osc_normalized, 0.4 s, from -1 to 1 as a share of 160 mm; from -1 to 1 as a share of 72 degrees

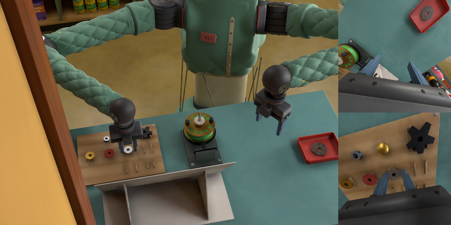R 717 -273 27, 0 0 -100, -32 95 0, 36. L 689 211 203, 0 0 -100, 61 79 0, 75. Camera 1808 104 1514, -65 -13 -75, -16 99 -4

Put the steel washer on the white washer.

[0.001, 0.001, 0.003, 0.001, 0.002, 0.000, 0.52, 0.000, 0.000, 0.000, 0.000, 0.000, 0.000, -0.37]
